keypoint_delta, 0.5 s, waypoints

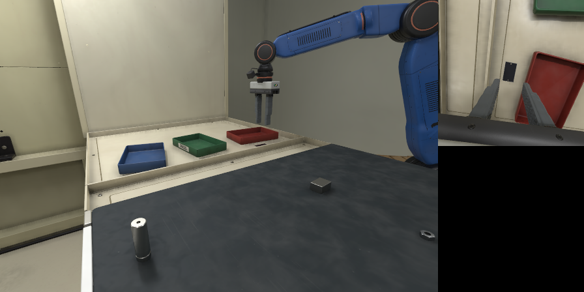R 189 176 904, 1 100 0, -52 1 86, 47. Camera 970, 0 30 95, 100 2 0

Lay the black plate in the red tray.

R502588492495500500498500501
